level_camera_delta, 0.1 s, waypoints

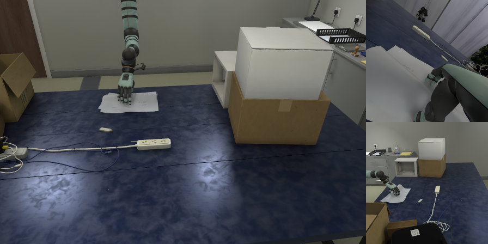R -278 770 1409, 0 100 -2, -7 -2 -100, 74, tips 15 5 124, 25 96 126, 5 91 125, -14 88 122, -37 88 109. Base. Camera 1019, 1 55 84, 100 -2 0

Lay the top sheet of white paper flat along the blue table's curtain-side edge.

R501502505500499499501t500498500i500497500m500499501r500504500l500502499 B500500500
